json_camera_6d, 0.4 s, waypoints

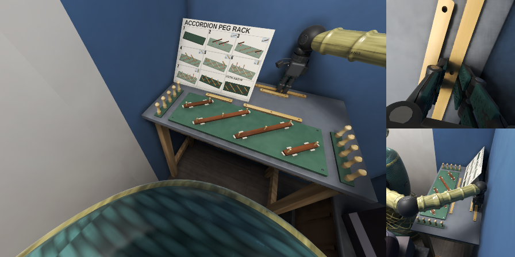R 462 -207 725, 0 63 77, 42 -70 57, 22. Base. Camera 435, 0 -64 -77
{"arm": {"position": [0.462, -0.207, 0.725], "rotation": [-0.907, -0.327, 0.267, 0.422, -0.702, 0.574], "gripper": 0.022}, "base": [0.000, 0.000, 0.000]}

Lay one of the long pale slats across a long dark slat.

{"arm": {"position": [0.462, -0.210, 0.721], "rotation": [-0.906, -0.327, 0.267, 0.422, -0.702, 0.574], "gripper": 0.000}, "base": [0.000, 0.000, 0.000]}
